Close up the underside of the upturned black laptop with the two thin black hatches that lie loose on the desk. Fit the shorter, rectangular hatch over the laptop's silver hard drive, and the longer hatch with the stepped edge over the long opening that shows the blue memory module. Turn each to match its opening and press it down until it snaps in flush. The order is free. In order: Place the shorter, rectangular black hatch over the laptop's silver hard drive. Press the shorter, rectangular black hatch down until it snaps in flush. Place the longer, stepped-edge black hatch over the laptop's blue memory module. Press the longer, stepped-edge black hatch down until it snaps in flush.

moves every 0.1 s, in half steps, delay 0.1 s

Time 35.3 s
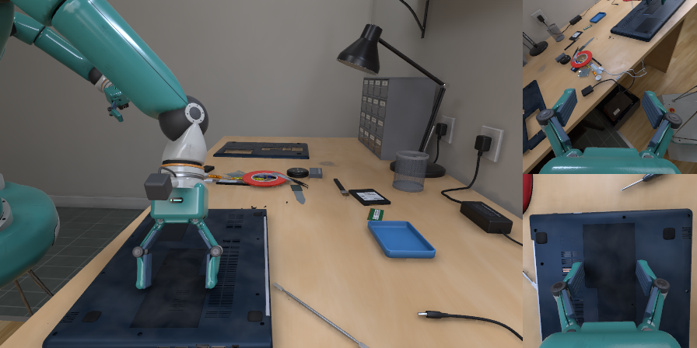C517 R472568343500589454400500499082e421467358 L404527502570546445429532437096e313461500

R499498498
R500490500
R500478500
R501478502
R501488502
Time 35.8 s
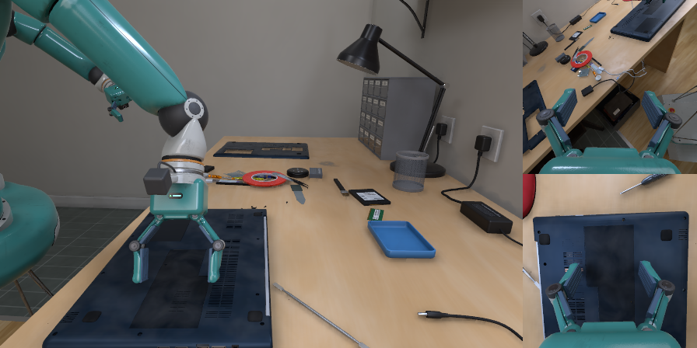C517 R472565344500589454400500499086e419465358 L404527502570546445429532437096e313461500

R500496500
hold
hold
R499498504500500500460
R499498509500500500460
R498500507500500500460
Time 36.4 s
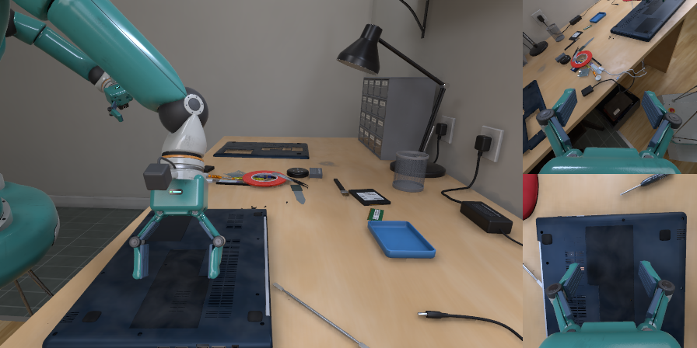C517 R472565344500589454400500499086e419465359 L404527502570546445429532437096e313461500

R498502501
R499504498
R499506498
R500506500500500500460
R500506500500500500470
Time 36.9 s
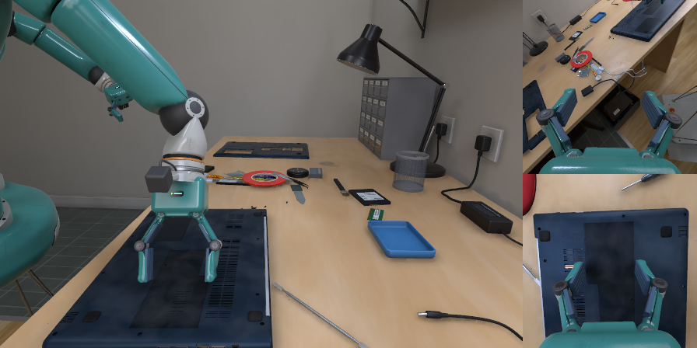C517 R472566345500589454400500499070e420466359 L404527502570546445429532437096e313461500

R500504500
hold
hold
hold
R499490498500500500540
